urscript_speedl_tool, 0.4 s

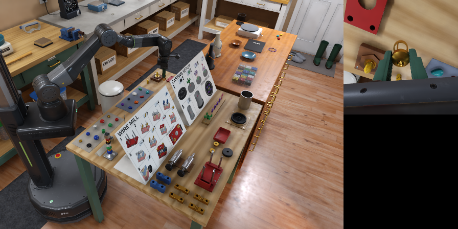R -5 969 1477, 0 100 0, -1 0 -100, 27. Base. Camera 1064, 3 67 74, 100 -5 0

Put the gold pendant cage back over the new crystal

speedl(in_tool([-0.102, -0.150, -0.058, 0.00, 0.00, 0.00]), a=5)
rq_move(252)
set_base([0.000, 0.000, 0.000])
